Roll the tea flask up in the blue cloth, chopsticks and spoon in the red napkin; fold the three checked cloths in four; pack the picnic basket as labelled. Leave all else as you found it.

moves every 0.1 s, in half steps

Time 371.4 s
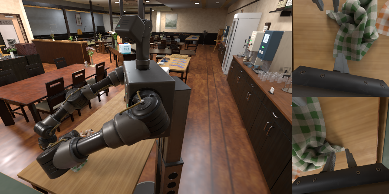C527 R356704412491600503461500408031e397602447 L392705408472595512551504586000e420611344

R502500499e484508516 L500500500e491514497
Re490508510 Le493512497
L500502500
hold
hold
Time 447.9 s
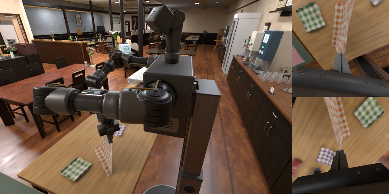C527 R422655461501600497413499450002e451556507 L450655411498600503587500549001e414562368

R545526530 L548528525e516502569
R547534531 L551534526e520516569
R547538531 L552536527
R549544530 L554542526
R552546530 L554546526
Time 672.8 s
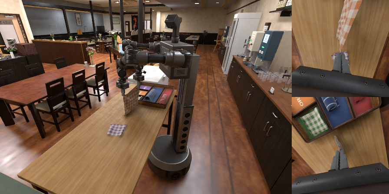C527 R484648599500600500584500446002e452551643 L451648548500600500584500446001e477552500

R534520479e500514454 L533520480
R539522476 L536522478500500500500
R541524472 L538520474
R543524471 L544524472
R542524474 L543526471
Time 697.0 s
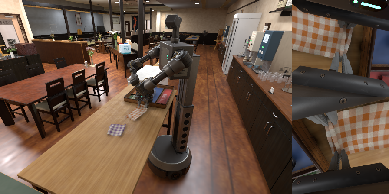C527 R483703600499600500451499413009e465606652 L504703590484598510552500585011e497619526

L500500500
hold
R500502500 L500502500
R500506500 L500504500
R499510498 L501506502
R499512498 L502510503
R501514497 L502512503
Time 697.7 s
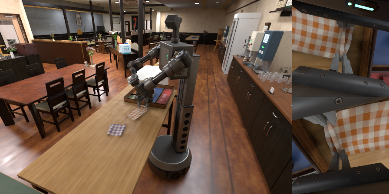C527 R483705600500600500451500413009e465607652 L504704590484598510552500585011e498619526

R501516497 L502514503
R499514498500500500515 L501512502
R500510500 L501508502
R501506502498500501510 L501504502
R503502505
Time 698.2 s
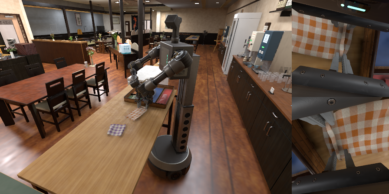C527 R483708600499600499451499413024e466609652 L504707591484598510552500585011e499621526

R504498507497500502504
R504498507497502502500
R504498507497500502510
R503496505
R503494505498500501500
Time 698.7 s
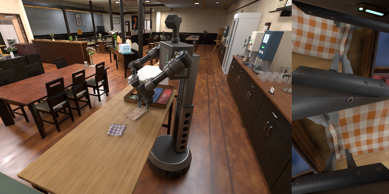C527 R484707601498600497451496413029e467609655 L504707591484598510552500585011e499621526

R502492503
R502492503
R501492504
R499494503500500500504
hold
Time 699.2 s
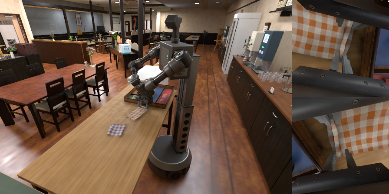C527 R484706602497600497451496413029e466608657 L504707591484598510552500585011e499621526

hold
R502500499500500500497
hold
hold
hold
hold
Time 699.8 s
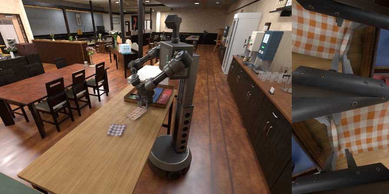C527 R484705602497600497451496413030e466608657 L504707591484598510552500585011e499621526

R503502508
R506504515498502501497
R507504522498502501507
R505504521498502501500
R502506513
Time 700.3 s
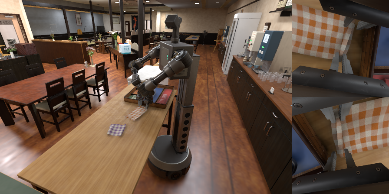C527 R486706606497600496450495414027e467609661 L504707591484598510552500585011e499621526

R501508504
R500510500
R502510499
R502510499
R500510500
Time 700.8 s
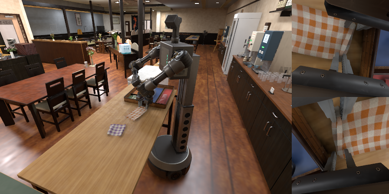C527 R486709606497600496450495414027e468610662 L504707591484598510552500585011e499621526

R500510500
R500508500e499500498
Re499500498
R500506500
hold
hold
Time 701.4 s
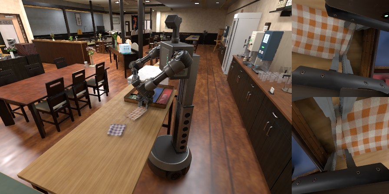C527 R486710606497600496450495414027e468610661 L504707591484598510552500585011e499621526

R502506499497502499497
R501506497497502499493
R501506497498500501500
R498506497498500501497
R498506497497500502500
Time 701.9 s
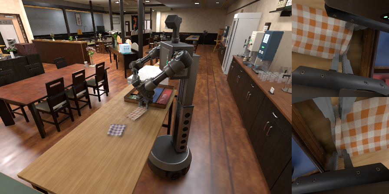C527 R486710606496600495449494414018e469610662 L504707591484598510552500585011e499621526

R498506497496500501497
R498506497
R498506497498500501496
R497506495498500501500
R497506495498500501497
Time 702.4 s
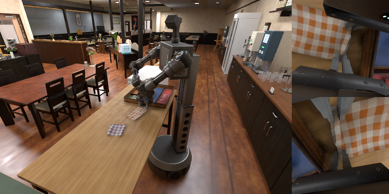C527 R485710605495600493449491414010e469610662 L504707591484598510552500585011e499621526

R497506495497500502500
R498506497497500502497
R498508497
R499508498500500500497
hold
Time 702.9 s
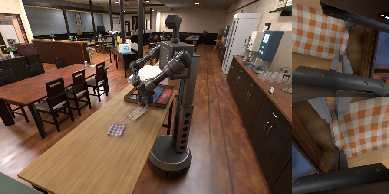C527 R485710605494599491449490414002e469610663 L504707591484598510552500585011e499621526

hold
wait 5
R499508498502500499500
R499506498505500497500
R500504500508500494500
R498502501510500493500
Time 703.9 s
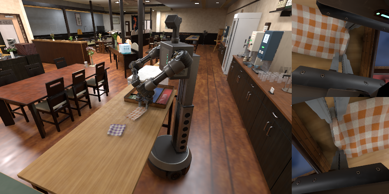C527 R485710604497600495449494414002e468610661 L504707591484598510552500585011e499621526

R498498501511500495500
R500494500509500496500
R499490498
R499488498
R499486498
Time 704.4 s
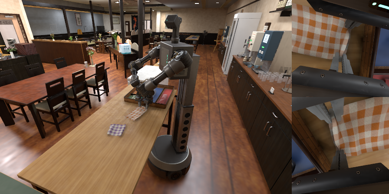C527 R484708604499600500449500414002e467609656 L504707591484598510552500585011e499621526

R500486500
R499488498
R500492500
hold
hold
hold
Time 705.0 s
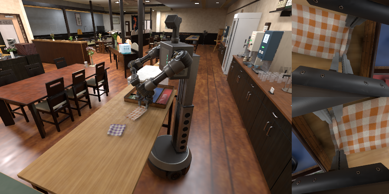C527 R484705604499600500449499414002e466608656 L504707591484598510552500585011e499621526

R503504501
R504510502
R504512502
R502510503500500500514
R504504502500502500508
